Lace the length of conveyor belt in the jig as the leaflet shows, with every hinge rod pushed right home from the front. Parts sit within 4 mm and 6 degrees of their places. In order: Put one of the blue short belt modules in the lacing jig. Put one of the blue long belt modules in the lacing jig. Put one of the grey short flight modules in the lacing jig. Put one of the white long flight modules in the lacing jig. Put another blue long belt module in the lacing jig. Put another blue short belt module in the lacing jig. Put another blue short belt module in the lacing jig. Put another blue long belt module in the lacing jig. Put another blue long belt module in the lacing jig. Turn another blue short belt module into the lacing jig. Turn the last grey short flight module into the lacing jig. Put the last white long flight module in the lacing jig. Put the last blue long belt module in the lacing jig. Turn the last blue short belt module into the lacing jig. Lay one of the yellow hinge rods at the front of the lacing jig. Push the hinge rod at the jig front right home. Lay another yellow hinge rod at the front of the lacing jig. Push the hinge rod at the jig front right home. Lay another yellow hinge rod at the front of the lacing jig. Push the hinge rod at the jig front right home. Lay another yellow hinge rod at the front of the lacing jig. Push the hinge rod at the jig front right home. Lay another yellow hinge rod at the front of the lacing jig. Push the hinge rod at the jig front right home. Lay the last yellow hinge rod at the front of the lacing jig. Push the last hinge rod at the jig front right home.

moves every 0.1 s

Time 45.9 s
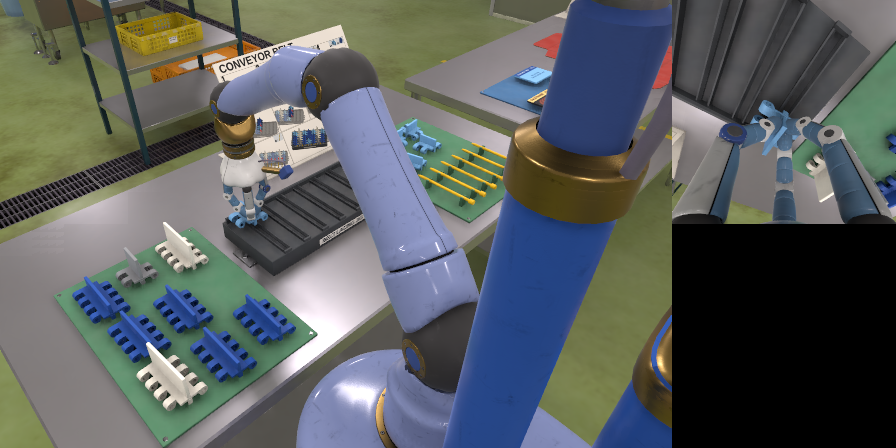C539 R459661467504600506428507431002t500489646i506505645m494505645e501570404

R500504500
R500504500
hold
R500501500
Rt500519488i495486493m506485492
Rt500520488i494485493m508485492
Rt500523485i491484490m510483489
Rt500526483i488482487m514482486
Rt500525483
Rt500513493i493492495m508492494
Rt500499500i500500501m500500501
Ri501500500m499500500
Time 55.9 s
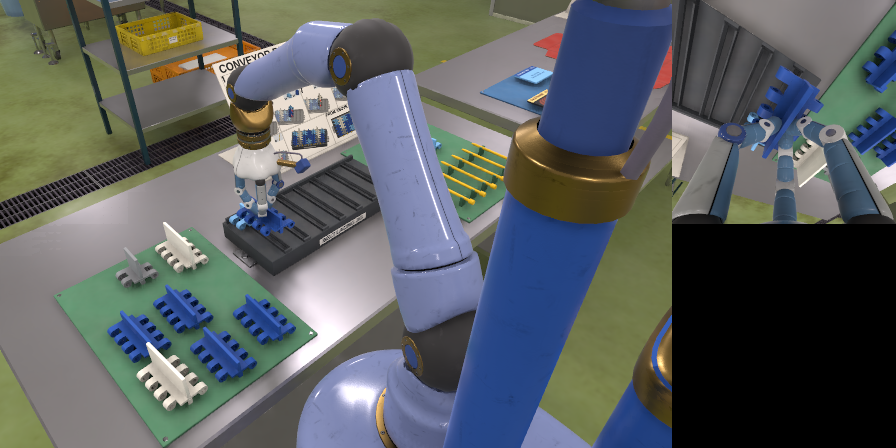C539 R467651456500600502426502432001t500489646i506505644m496505645e509559396

hold
hold
hold
R502503500500501499500
R504506501501502498500
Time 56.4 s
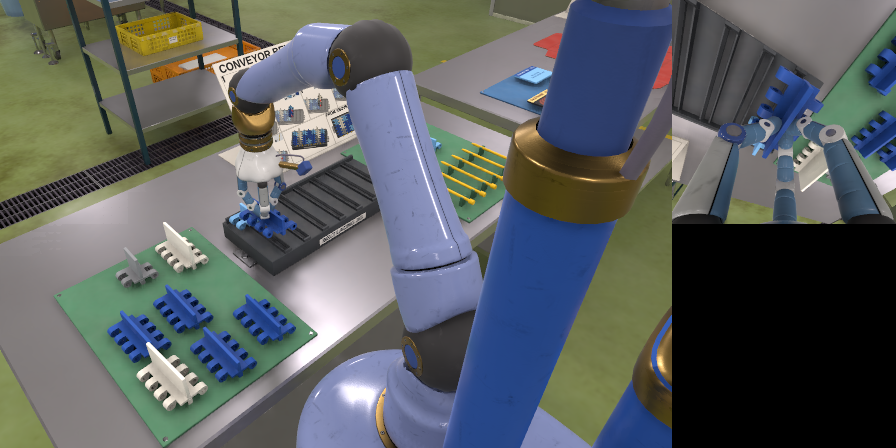C539 R468653457502600502426503433001t500489646i506505644m496505645e509559396

R503509501501502498500
R501510500
R500510500
R500509500
R500507500
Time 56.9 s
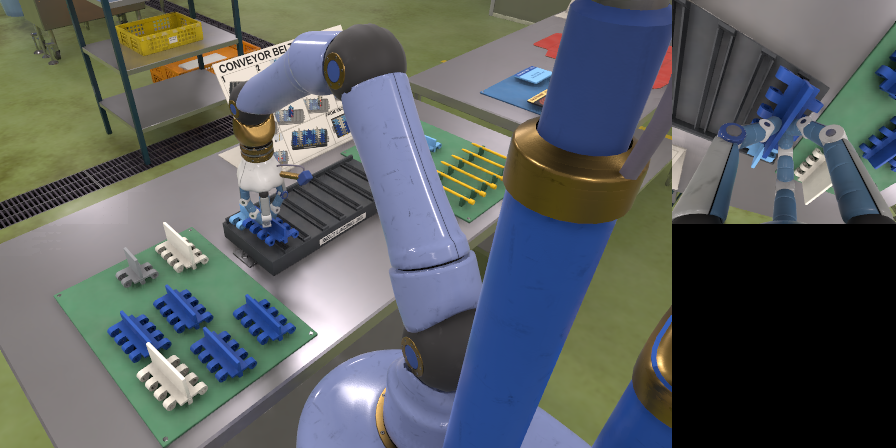C539 R468658457503600503425504434001t500489646i506505644m496505645e508561397

R500505500
R500503500
hold
hold
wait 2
R500500501502500499500
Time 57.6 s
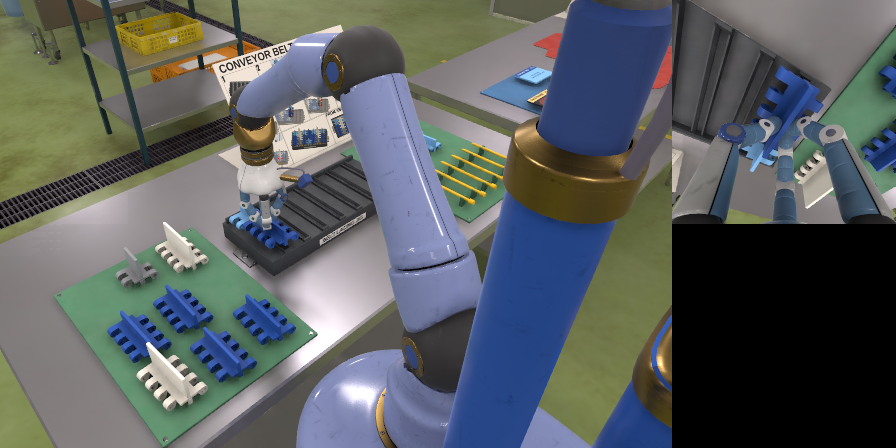C539 R468659457503600503425504434001t500489646i506505644m496505645e507562398

R499501501
R499502500
R500504500
R500504500
R500503499
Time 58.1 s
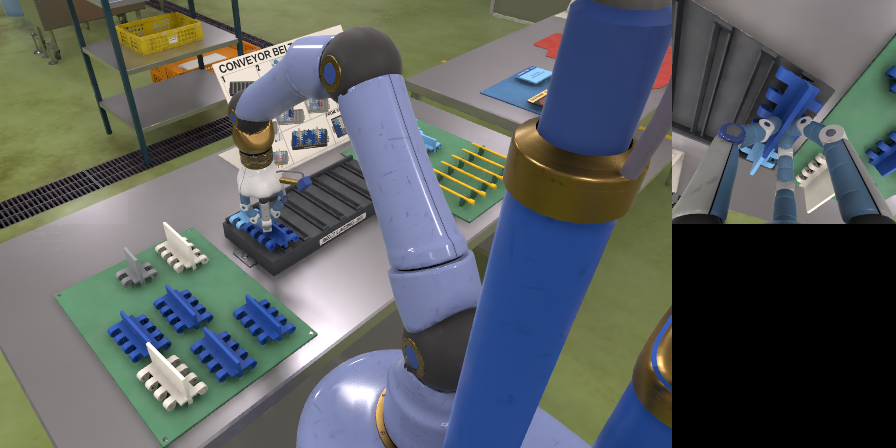C539 R468661457504600505425506434001t500489646i506505644m496505645e507562398

R500503499
R500503500
R500503500
R500502500
hold
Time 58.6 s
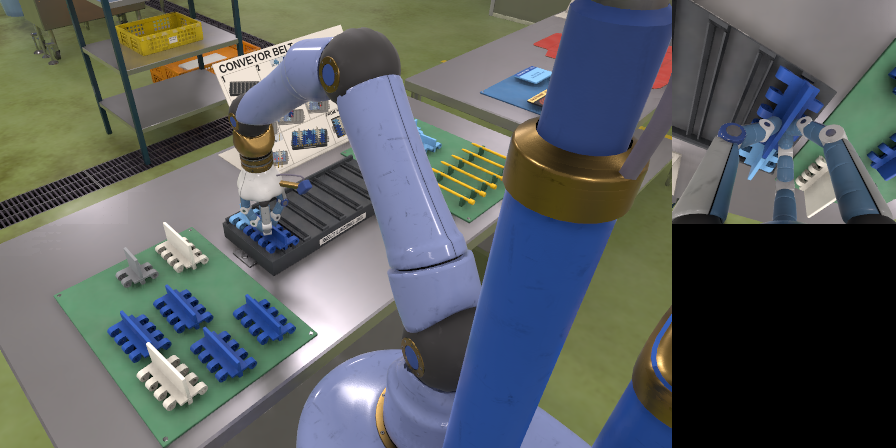C539 R468662457504600505425506434001t500489646i506505644m496505645e506563398

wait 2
Rt500511494i489493493m513491491
Rt500501500i499500500m501500500
Rt500499500i501500500m499500500
Rt500499500i501500500m499500500
Rt500498499i501500499m498500499
Rt500498499i502501499m498501499
Rt500491500i508504501m488506500
R500500500i509504502m485506500
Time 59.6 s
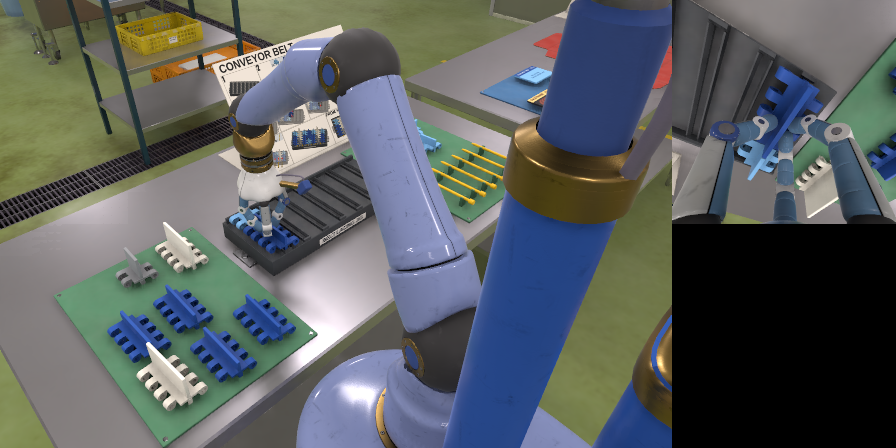C539 R468663457504600505425506434017t500481646i512509644m488509645e506563398

Rt500495501m489504501
Ri504501501m496501501
Ri503501501
hold
hold
R500491500
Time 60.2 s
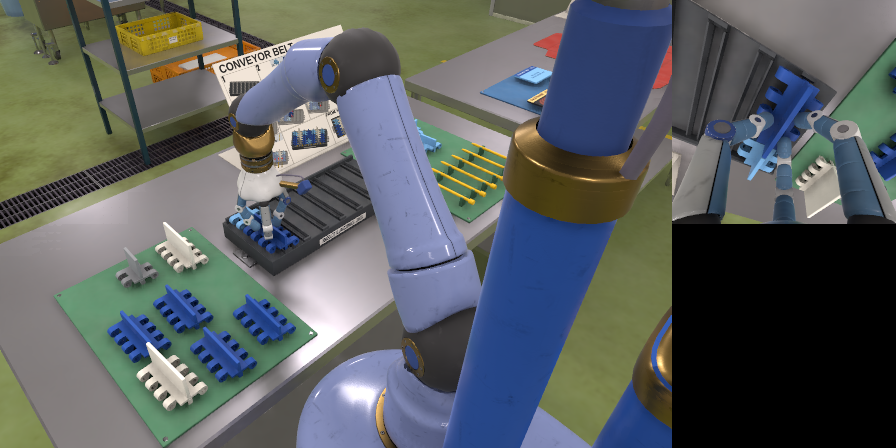C539 R468662457504600504425506434028t500478647i519511646m481511646e506563398

R499482500
R495475498
R488474496
R475483492
R462493488t500499500i501500500m499500500
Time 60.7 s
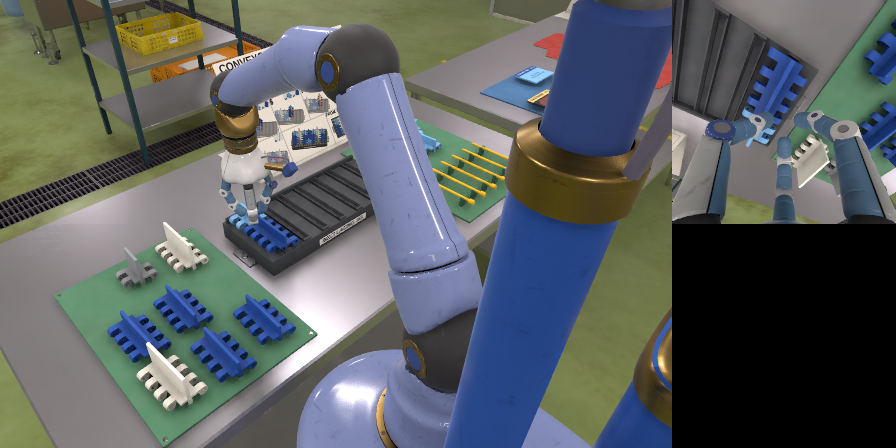C539 R462652455504600505425506434028t500478647i519511646m481511646e505560395

R455498486499500500500
R454499485i501501500
R454499485499500501500
R454499485t500499500i501501500m499500500
R454500485
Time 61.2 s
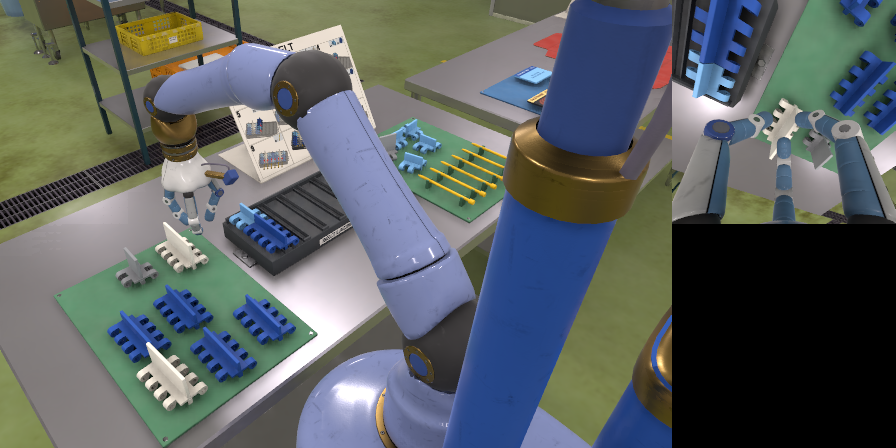C539 R435651446504600503425505434031t500476647i520512646m480511646e492568395

R454501486500500502500
R455501486
R455500486
R458500486500500501500
R463502488
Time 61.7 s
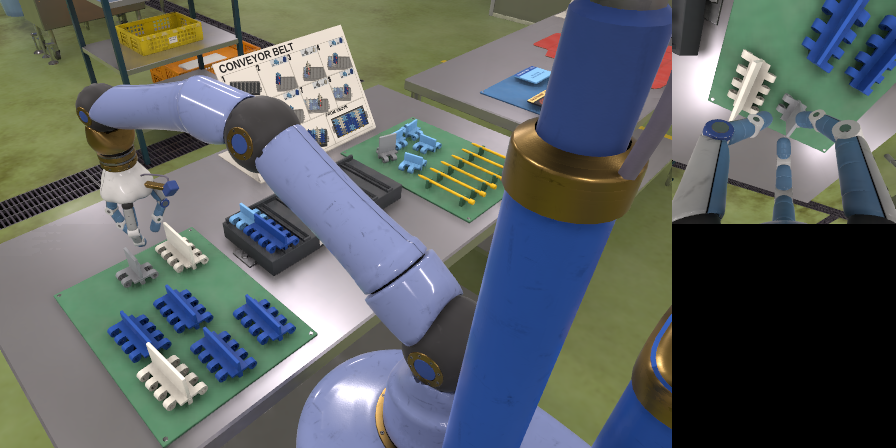C539 R411651438503600502425504434031t500476647i520512646m479511647e477582394

R471507491
R480513495
R490514498500500501500
R497511500
R500506500
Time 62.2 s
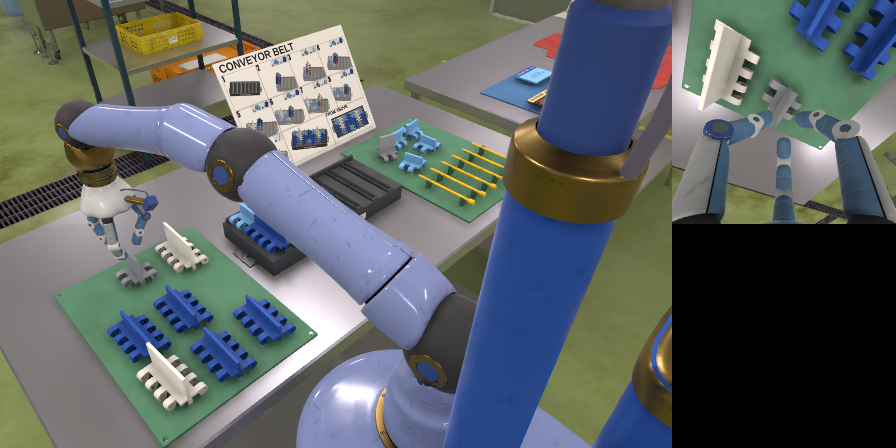C539 R404657436502600502425503434032t500476647i520512646m479511647e469592393

hold
hold
hold
hold
R501505500
R501510500
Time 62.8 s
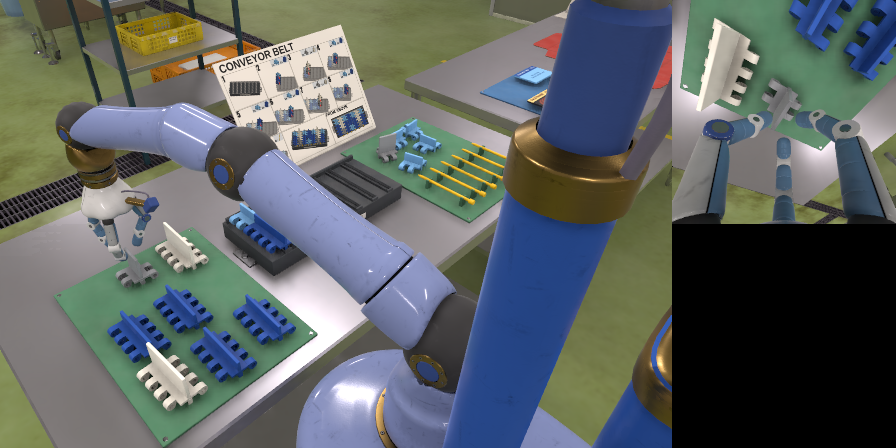C539 R404658436502600502425503434032t500476647i520512646m479511647e470592393

R501514500499501500500
R500515500
R500515500
R500515500
R500512500
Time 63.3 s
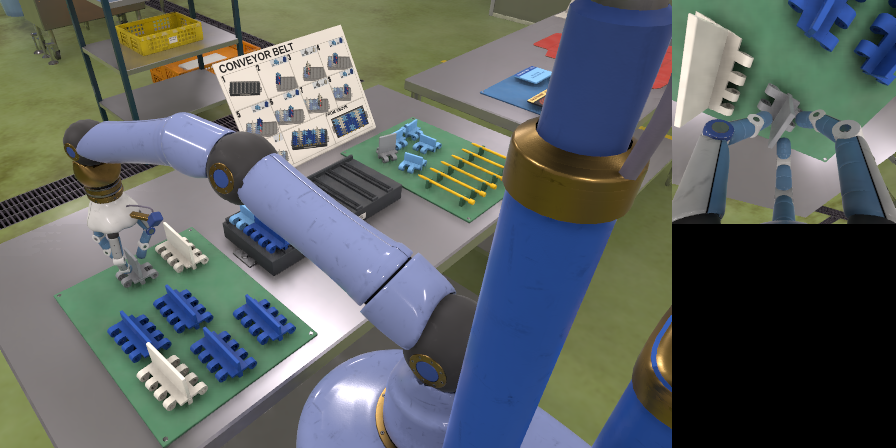C539 R404666436502600501424502435032t500476647i520512646m479511647e469594394

R500509500
R500505500
hold
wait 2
Rt500506500i496498500m504498500
hold
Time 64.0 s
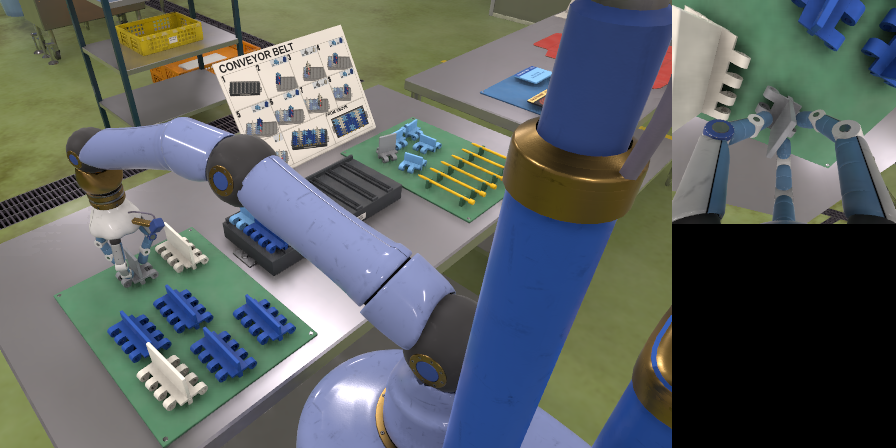C539 R404669436502600502424502435030t500477647i520512646m480511647e469595394

Rt500506500i496498500m504498500
Rt500506500i496497500m504498500
Rt500506500i496497500m504498500
Rt500506500i496497500m504498500
Rt500506500i496498500m504498500
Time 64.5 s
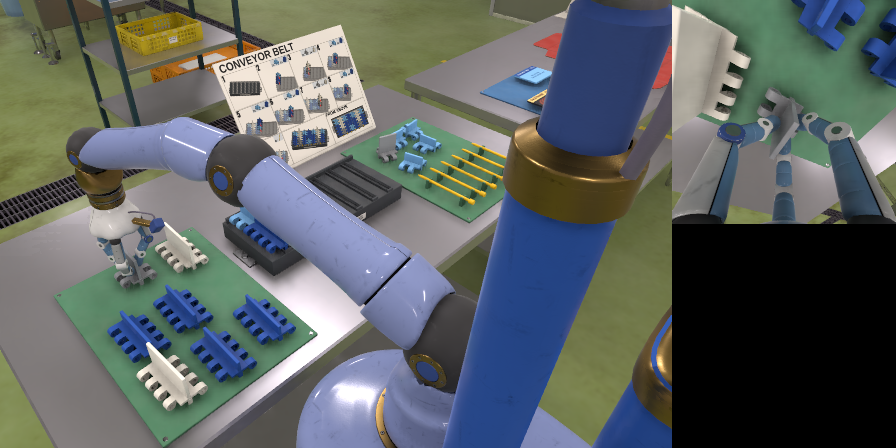C539 R404669436502600502424502435014t500487647i514508647m486508647e469595394

Rt500501500i496498500m505497500
Rt500500499i500500499m505497500
Ri501500500m506496500
Ri501500500m504497499
Rt500511495i489493494m510493493
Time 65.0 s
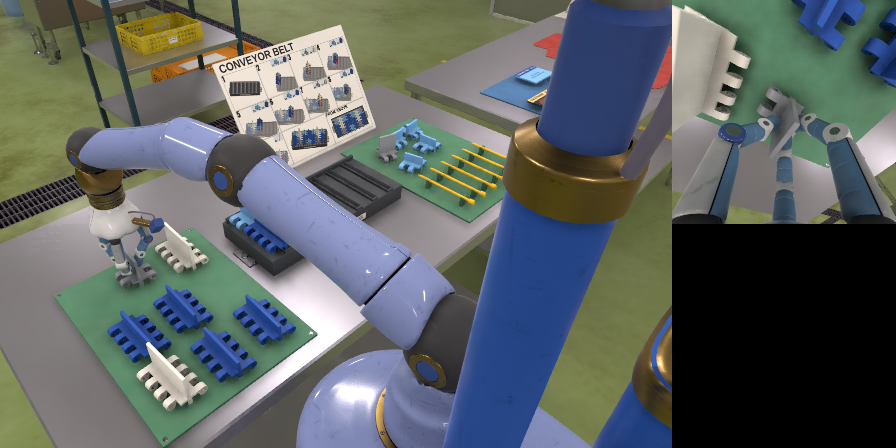C539 R404669436502600502424502435010t500487647i513508647m491506648e469595394

Rt500519490i479487487m519488485
R500496500t500524485i474484481m524484479
R500489500i480486484m521484481
R500481500t500522487i479486483m522484481
R500475500
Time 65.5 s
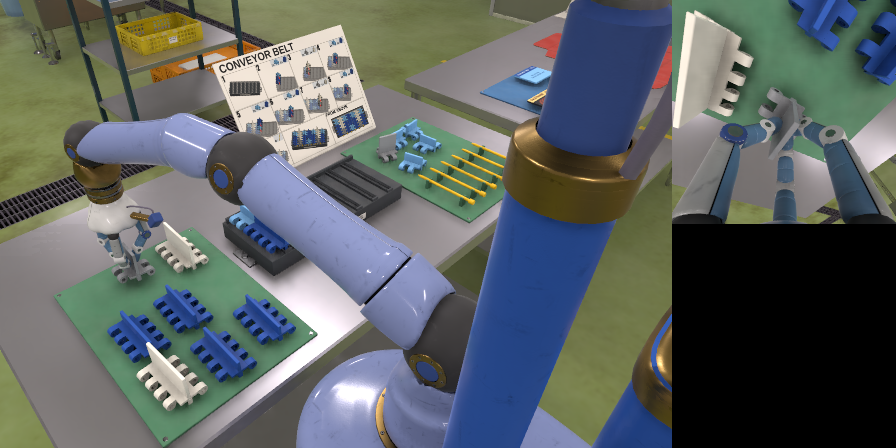C539 R404664436502600502424502435001t500490646i506506644m495506645e469594394

R502470501
R506465502
R516468505
R530477509
R541487512500499500500
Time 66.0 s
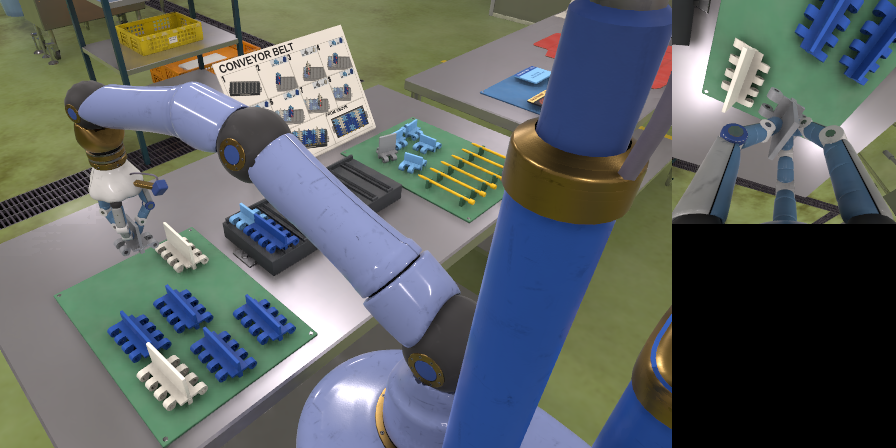C539 R411649439501600502424502435001t500490646i506506644m495506645e476583394

R545494513
R546498513
R546500513
R545499513
R546498514
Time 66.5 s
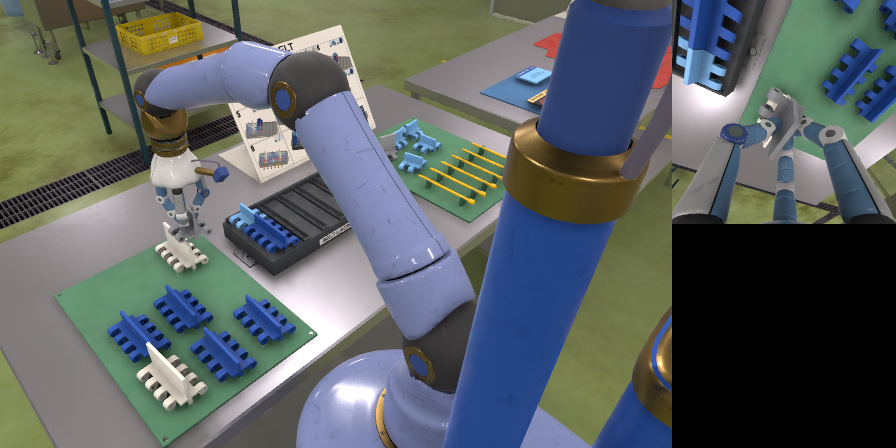C539 R435648446501600502425502434001t500490646i506506644m495506645e493567395

R545499514
R545499514500499500500
R545499514
R545500514
R544500514
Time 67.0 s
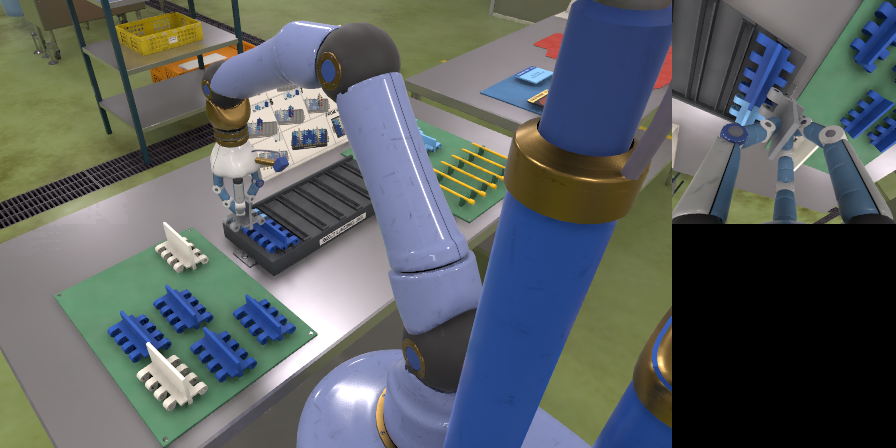C539 R460648454500600502425502434001t500490646i505506644m495506645e507559394

R544499514
R540500512
R535504511
R526509509500499499500
R517514505
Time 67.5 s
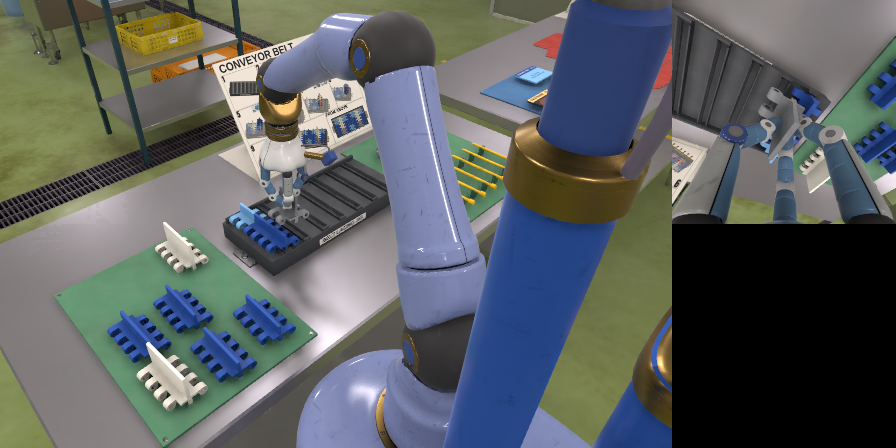C539 R480650460501600502426502433001t500490646i505506644m495506645e516557395

R508516502
R503513500
R501508500
R500503500
hold
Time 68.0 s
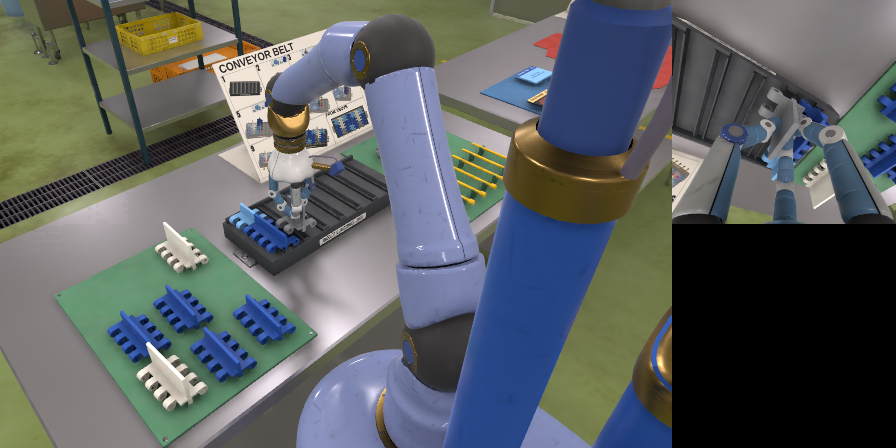C539 R482655461501600502426502433001t500490646i505506644m495506645e516558397

hold
hold
R500500500500500499500
R500501501502500497500
R500502501502499497500
R500502500501499498500
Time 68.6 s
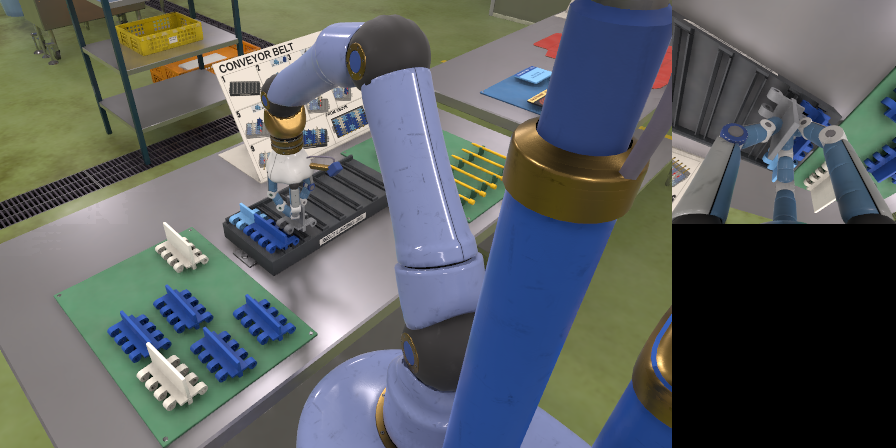C539 R482656461504600504426506433001t500490646i505506644m495506645e514558397

R500503500
R500503499
R500504499
R500504500
R500504500
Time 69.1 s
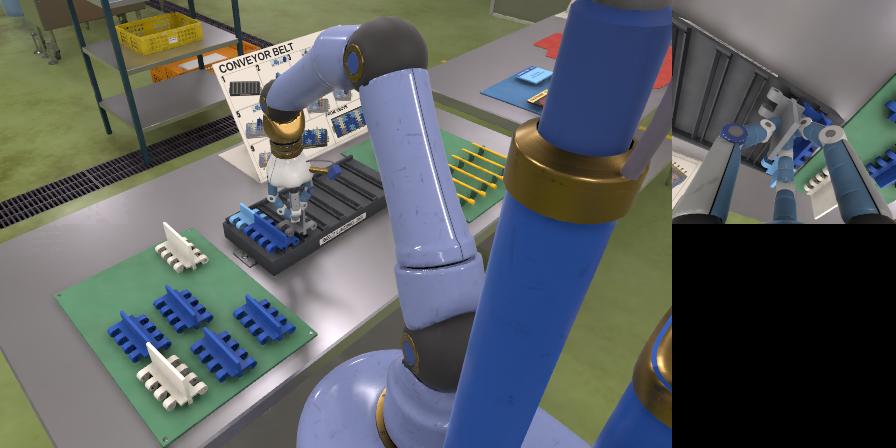C539 R482658461505600504427506432001t500490646i505506644m495506645e514559397

R500503500
R500503500
R500504500
R500504500
R500503500
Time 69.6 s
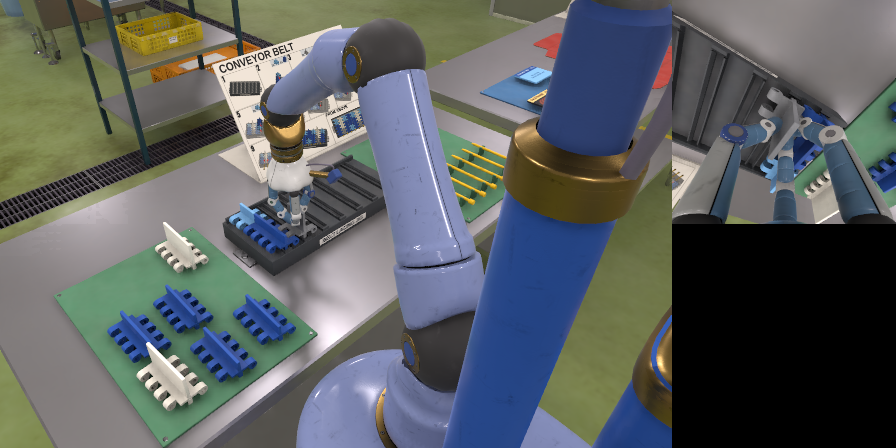C539 R482660461505600504427506432001t500490646i505506644m495506645e513560398

R500502500
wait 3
Rt500511494i489492493m512492492
Rt500499500i499500500m501500500
Ri501500500m499500500
Rt500499500i501501500m499501500
Rt500499499i501501499m499501499
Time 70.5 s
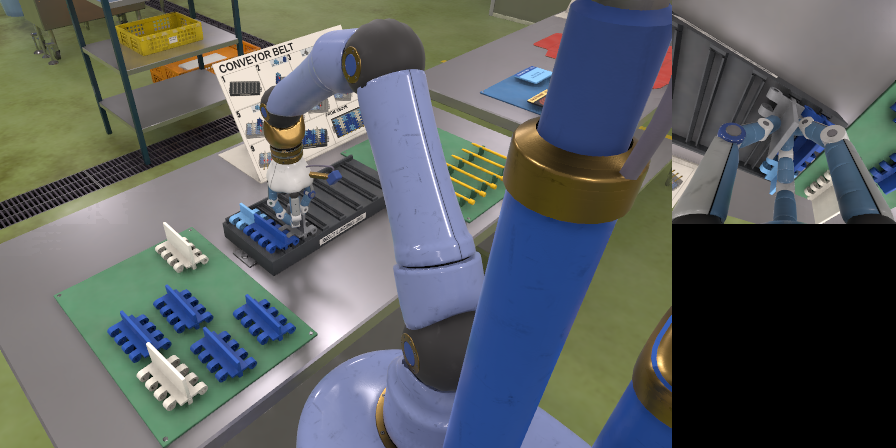C539 R482660461505600504427506432006t500487647i507507645m493507646e513560398

Rt500498499i502501499m498501499
Rt500491500i509504501m491504500
Ri509503502m490504501
Ri508502502m491503501
Ri505501501m495501501
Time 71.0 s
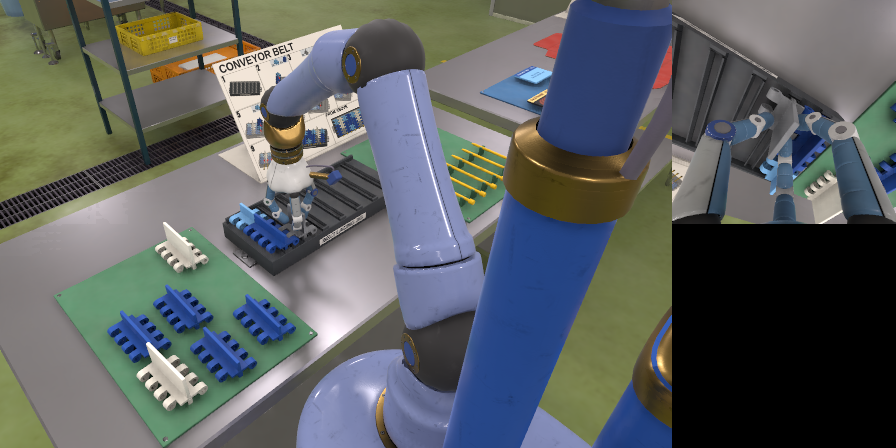C539 R482660461505600504427506432025t500478647i516510646m483511646e513560398

hold
hold
R500492500
R500482499
R500474499
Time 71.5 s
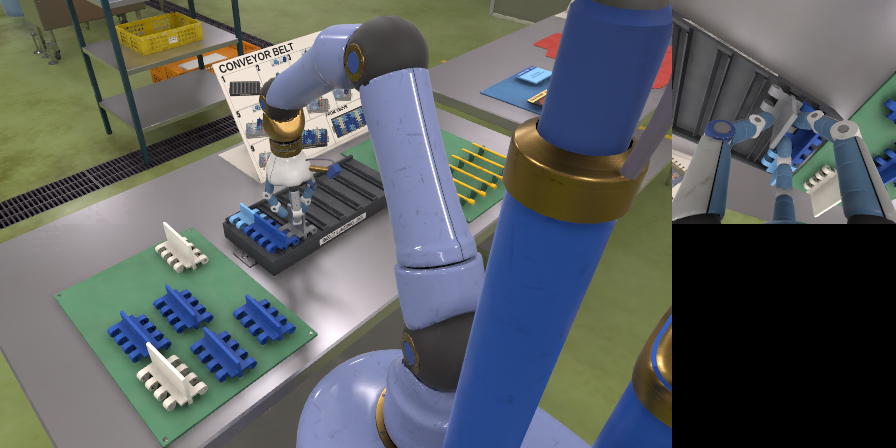C539 R482655461505600504427506432027t500478647i519511646m482511646e514559397

R497472499
R482479497
R465489495499501501500i501500500m499500500
R456496494
R453499493t500499500i501501500m498501500
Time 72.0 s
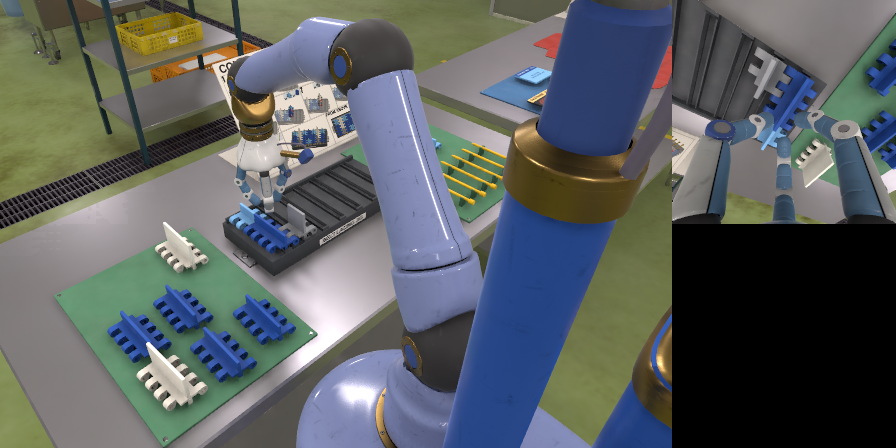C539 R467647459504600503426505433028t500478647i519511646m481511646e509559395

R453500492500500501500
R452500492t500499500i501501500
R452500493500501502500t500499500
R452500492
R452500492499500501500
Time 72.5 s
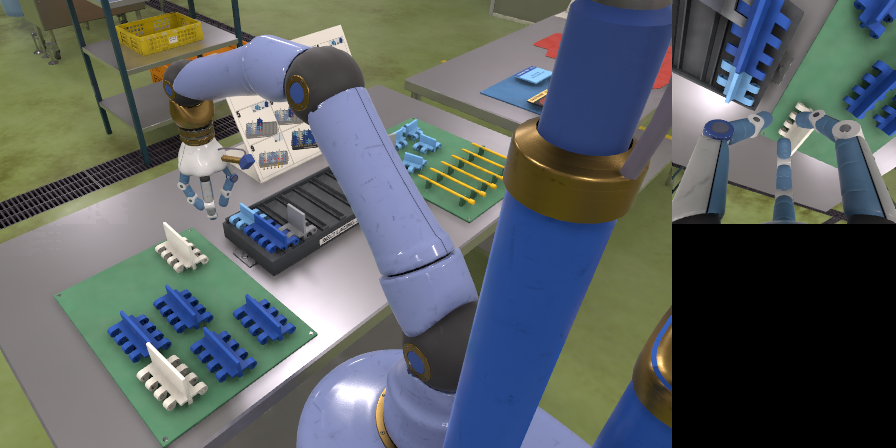C539 R440647454503600503425504434031t500476647i520512646m480512646e496568398

R454500493499500501500
R459505495
R465510495
R477517496
R489521498
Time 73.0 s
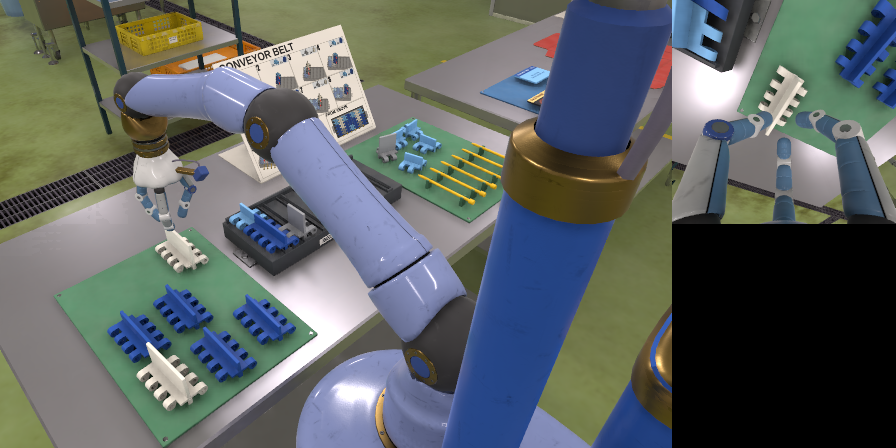C539 R422653451503600502425503434031t500476647i520512646m480512646e482582400

R497518500500500502500
R500512501
R501506500
R500502500
hold
hold
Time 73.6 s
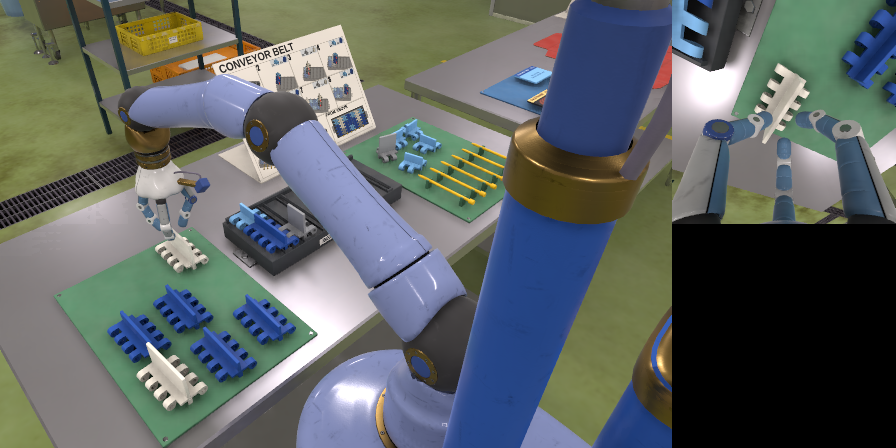C539 R422658451501600502425502434031t500476647i520512646m480512646e482583401

hold
R500504501
R499510501501500499500
R499514501
R500515500
R501515501
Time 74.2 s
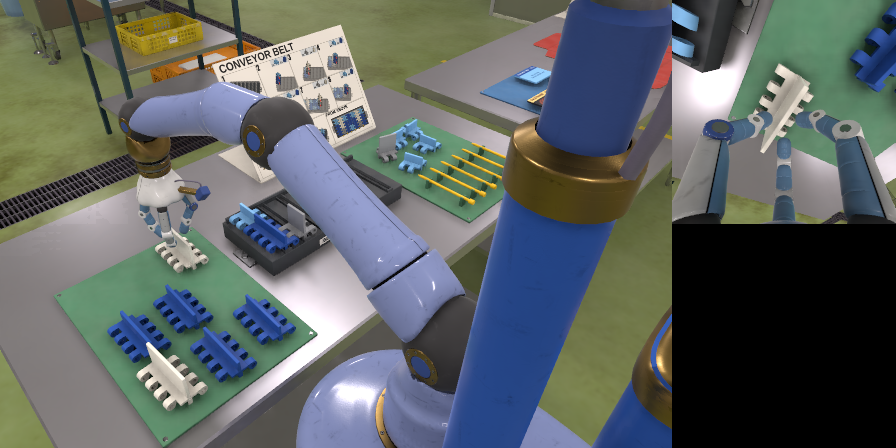C539 R422663452502600502425503434031t500476647i520512646m480512646e480585401

R500514500
R500512500
R500508500
R501504500
hold
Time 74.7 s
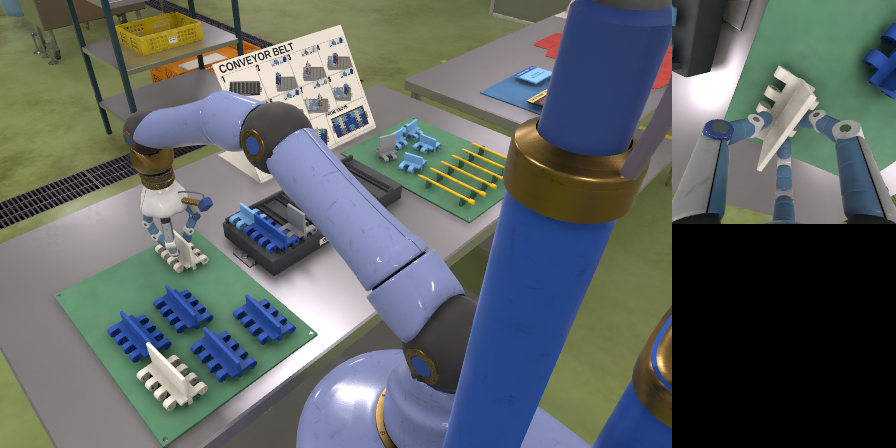C539 R422669452502600502425503434031t500476647i520512646m480512646e480587402

hold
hold
Rt500505500i497498500m504498500
hold
Rt500505500i497498500m504498500
Rt500505500i497498500m504497500
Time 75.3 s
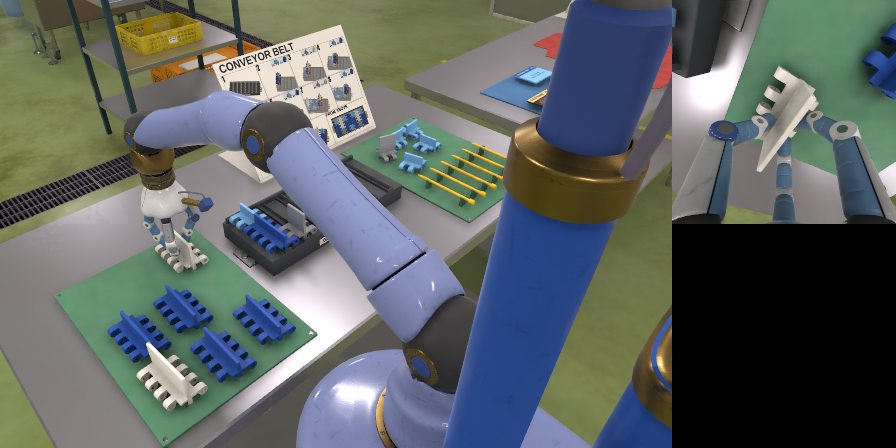C539 R422669452502600503425503434023t500481647i518511646m483510647e480587402

Rt500505500i497498500m504497500
Rt500505500i497498500m504497500
Rt500505500i496498500m504498500
Rt500505500i496498500m505498500
Rt500500499i496498501m505497500
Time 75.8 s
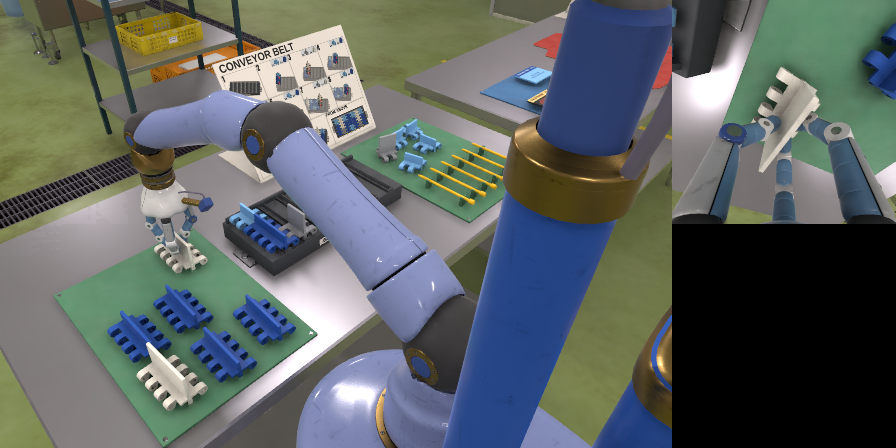C539 R422669452502600503425503434012t500488647i513508646m488507647e480587402

Rt500499499i496497500m500500499
Ri495497499m499500499
R500500500i495496500
Ri495497500
Ri495496499
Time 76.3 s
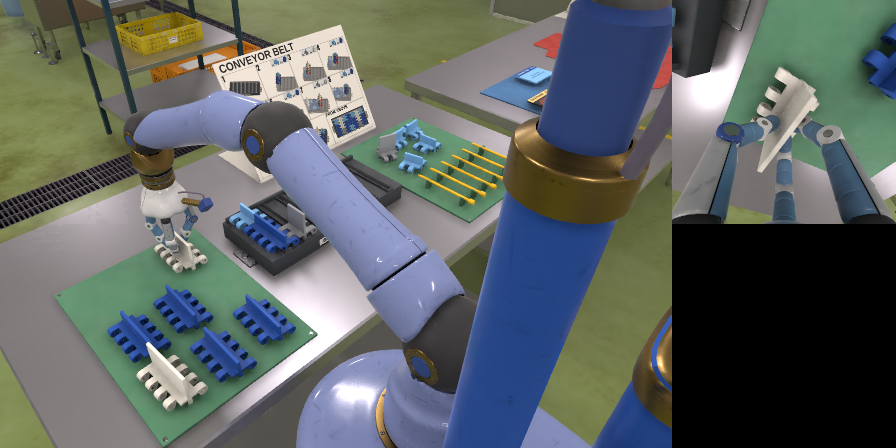C539 R422669452502600503425503434009t500486647i508506648m489507646e480587402

Rt500505498i494495495m506496497
R500496500t500514493i484490488m516490490
R500489500t500521487i477485480m524486482
R500481500t500522486i477485480m523486482
R500475500t500521487m522487483
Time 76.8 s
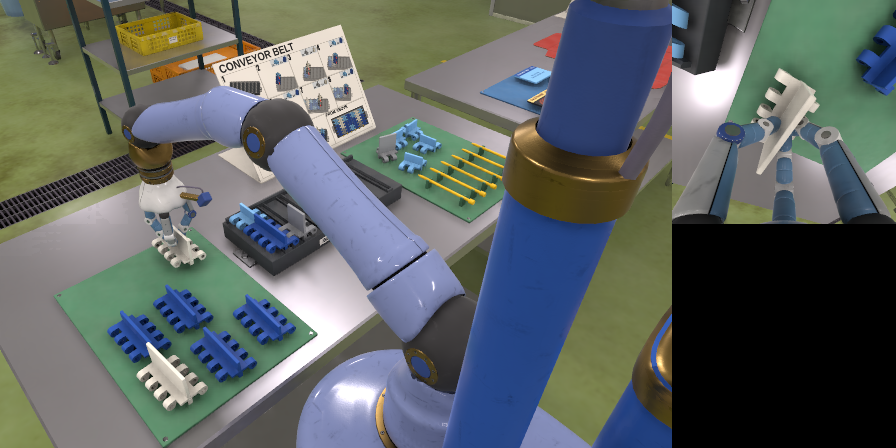C539 R422664452502600503425503434001t500488645i504504645m493504644e480586401

R502470501
R505464503i477485480
R515468508
R528479515500500499500
R538489520
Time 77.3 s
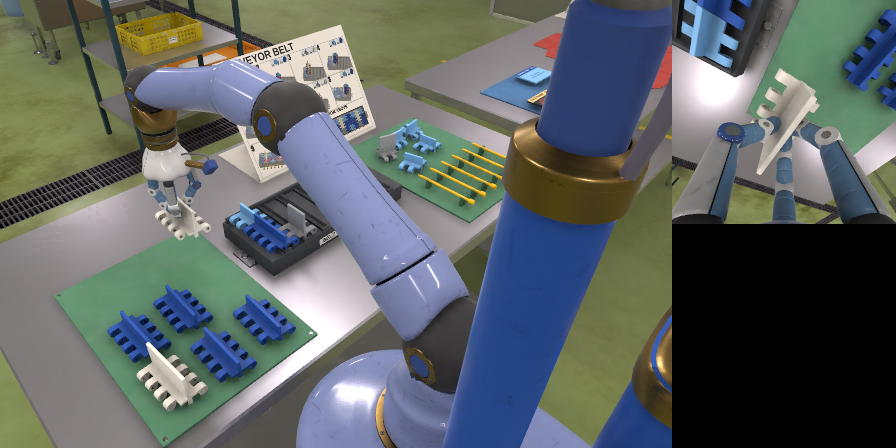C539 R428649455502600503425503434001t500488645i504504645m494505644e486579401

R542495521500500499500
R542498521501499499500
R542499522
R543499523500500499500
R542499522500500499500
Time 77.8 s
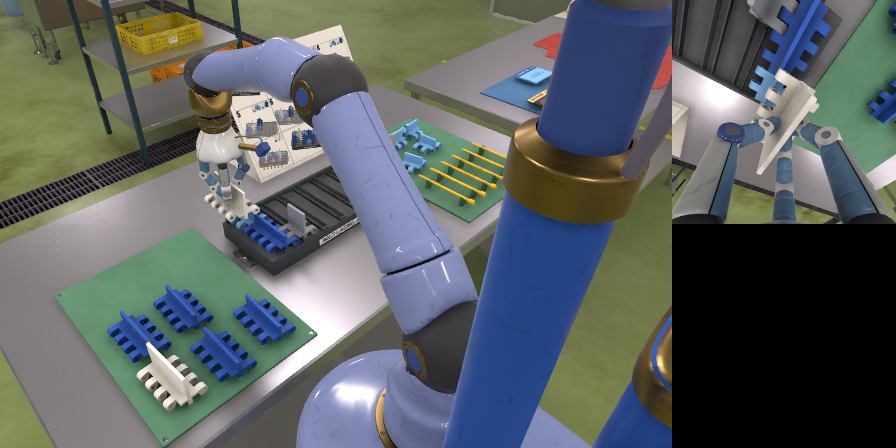C539 R451648467503600504426505433001t500488645i504504645m494505644e498572404

R538500520
R532503517501500499500
R525508513
R516514508500500499500
R508516504
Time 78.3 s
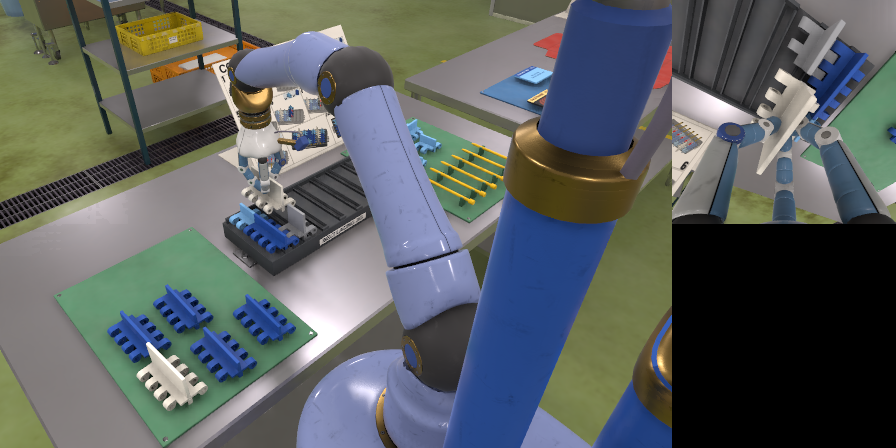C539 R467651476504600504426506433001t500488645i504504645m494505644e506571407

R503513502
R500508500
hold
hold
hold
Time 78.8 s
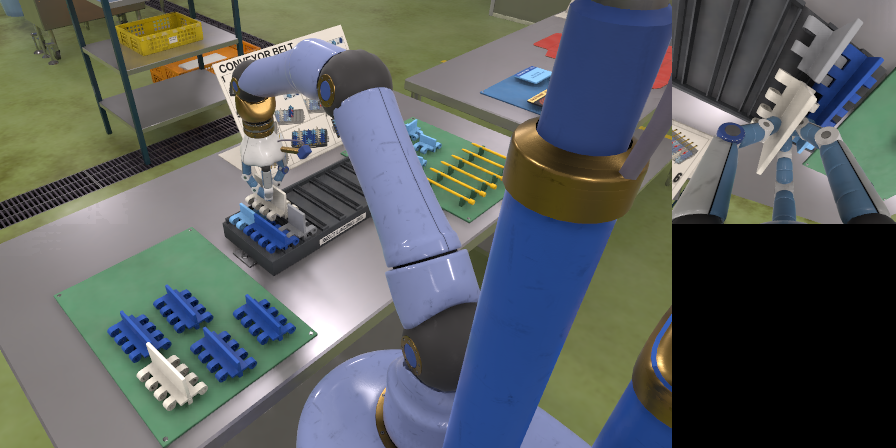C539 R467655476504600504426506433001t500488645i504504645m494505644e505572408

R502499498499500500500
R503500496498500499500
R503500496
R502500497
R502500498
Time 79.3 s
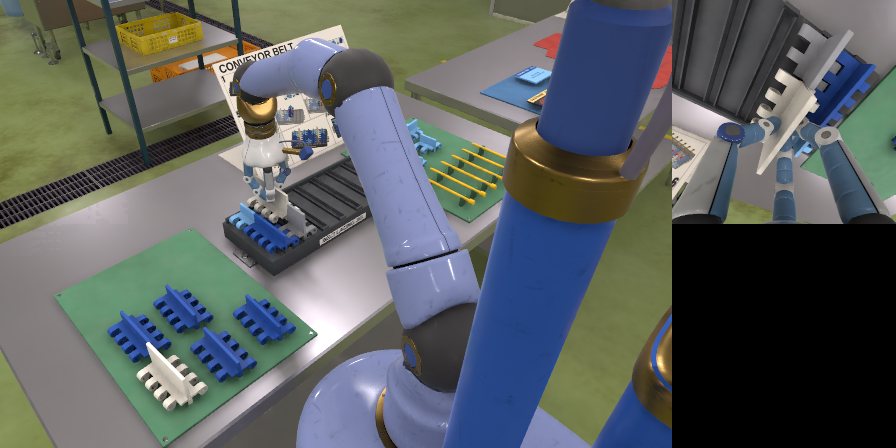C539 R468656475505600503426505433001t500488645i504504645m494505644e506572408

hold
hold
hold
R500501500499500499500
R500502499
R500504499
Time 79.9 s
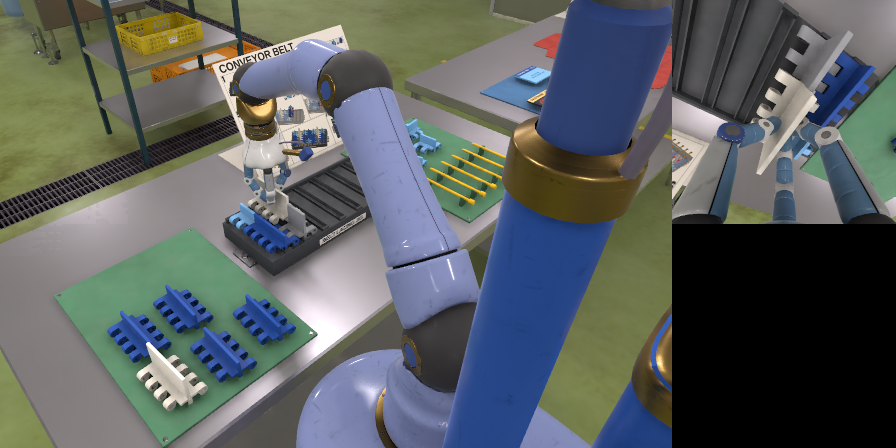C539 R469656475506600502426505433001t500488645i504504645m494505644e505572408

R500504499
R500504500
R500504500
R501504500
R501503500
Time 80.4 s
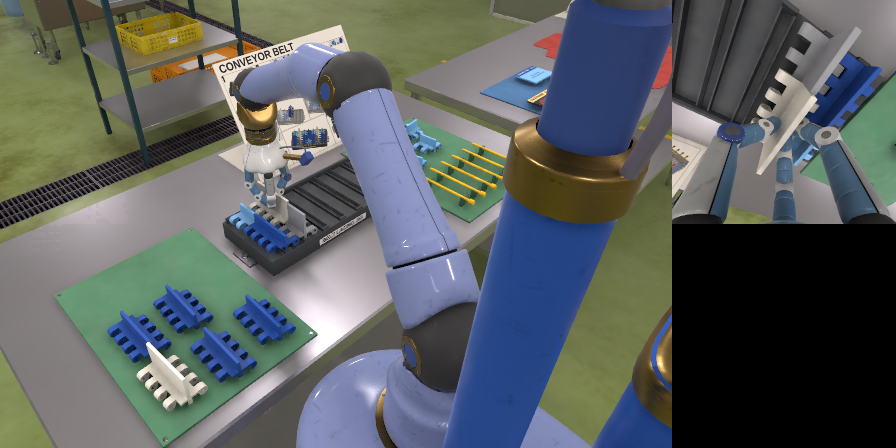C539 R469659474506600502426506433001t500488645i504504645m494505644e505573409

R500503500
R500503500
R500503500
R500503500
hold
hold
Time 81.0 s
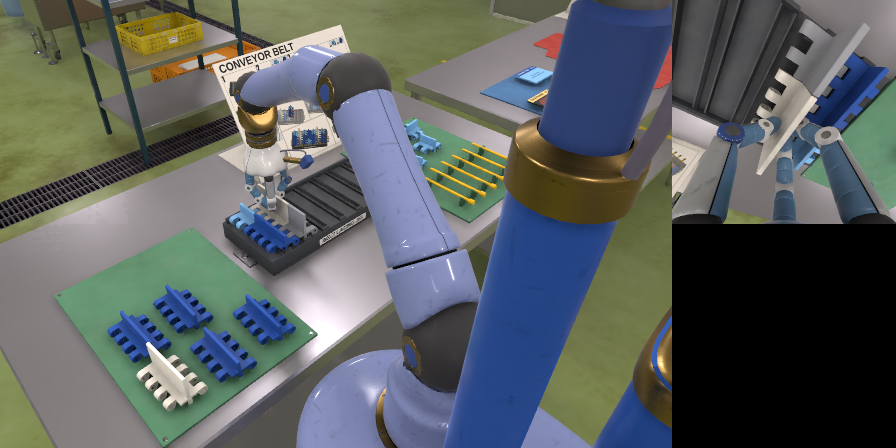C539 R469661474506600502426506433001t500488645i504504645m494505644e505574409

R500500500
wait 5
Rt500512494i486491490m513492492
Rt500501499i499499499m501499499
Rt500499500i501500500m499500500
Rt500499500i501501500m499501500
Rt500499500i501501500m499501500
Rt500498500i502501500m498501500
Rt500491500i511505500m493503501
Ri514506500m492504501
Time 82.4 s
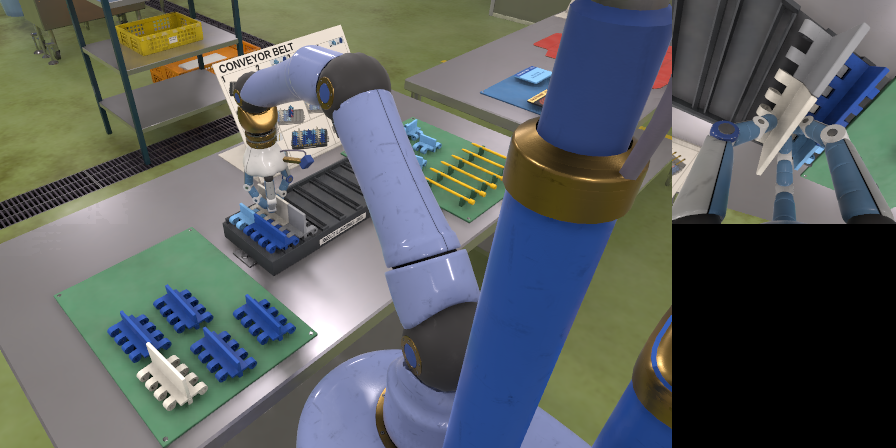C539 R469661474506600502426506433012t500483646i509507646m489507645e505574409

Rt500495500i511504500m493503501
Ri505502501m495502501
Rt500501501
Ri500500501
hold
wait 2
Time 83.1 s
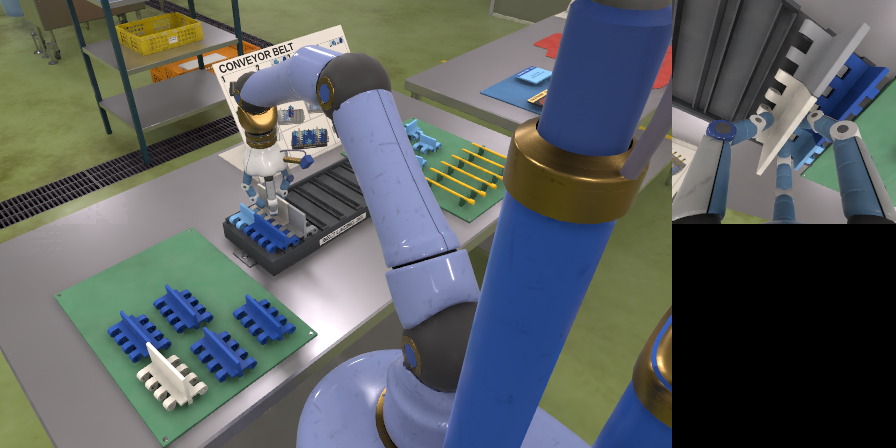C539 R469661474506600502426506433027t500478647i519511647m482511646e505574409

R500490500
R500480499
R499472498
R497469495
R487477482
